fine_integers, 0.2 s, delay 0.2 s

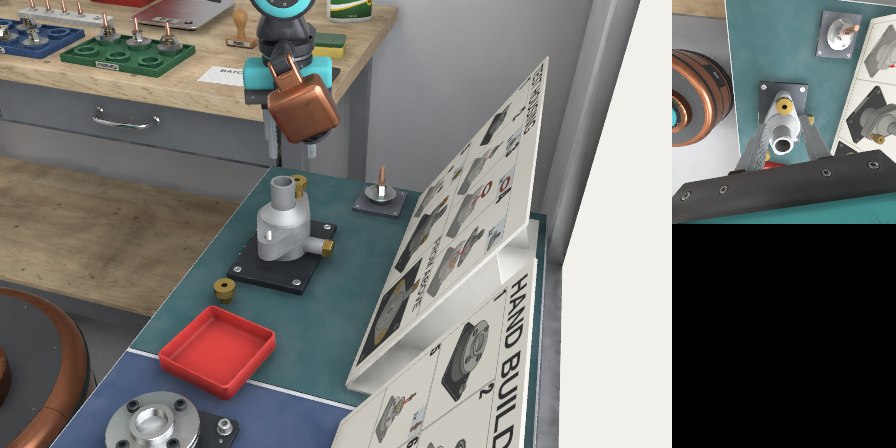R 617 334 150, 5 -1 -100, 87 49 4, 41. Camera 1038 -321 569, -39 72 -57, 87 49 3
61739,33433,15001,15660,26743,282,4138

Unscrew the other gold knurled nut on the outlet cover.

61877,34517,10164,16397,26755,-57,4138
